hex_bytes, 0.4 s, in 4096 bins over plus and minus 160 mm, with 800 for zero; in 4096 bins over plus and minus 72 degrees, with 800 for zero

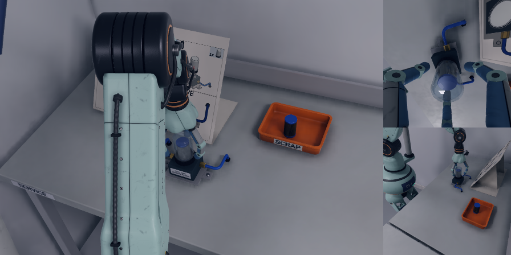R -101 819 758, 0 100 0, 94 0 34, 76, tips 0 -46 146, 40 23 146, -40 23 147. Base. Camera 917, -7 70 71, 100 10 0

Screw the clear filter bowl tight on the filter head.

8107FC8028037FD2BE761800800800800800800800800800800800800
